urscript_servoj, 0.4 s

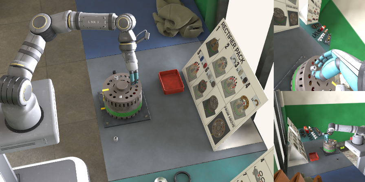R joints 116 -69 86 85 34 85 74, 494 10 144, 0 0 -100, -11 -99 0, 21, tips 13 23 104, 20 56 105, 6 56 105. Torso joints 496. Base. Camera 315 -1001 1279, 12 64 -76, 98 -21 -2
servoj([2.0206, -1.2129, 1.5040, 1.4872, 0.5987, 1.4766, 1.2831])
rq_move(189)
set_thumb([0.013, 0.023, 0.104])
set_index([0.020, 0.056, 0.105])
set_middle([0.006, 0.056, 0.105])
set_torso([0.496])
set_base([0.000, 0.000, 0.0000])

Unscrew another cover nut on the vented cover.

servoj([2.2151, -1.1895, 1.6327, 1.2477, 0.5504, 1.7455, 1.6963])
